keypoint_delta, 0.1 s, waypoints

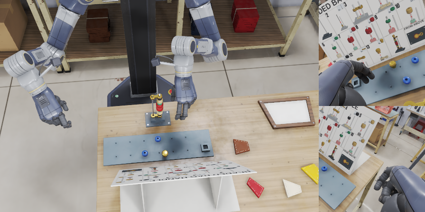R -311 897 548, 32 94 12, 35 0 -94, 28, tips 16 17 107, 16 76 108, 6 44 74, -10 40 66, -22 39 59. L 63 955 627, -17 99 -1, -25 -3 97, 68, tips 15 -8 124, 24 -91 125, 6 -90 125, -10 -41 66, -21 -39 60. Base. Camera 1101, 0 83 55, 100 0 0

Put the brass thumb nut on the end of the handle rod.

R499501500499499504502499496t500500500i500501500m500500500r500500500l500500500 L504509476515503484501500515t500490500i500510500m500509500r500500500l501500499 B500500500
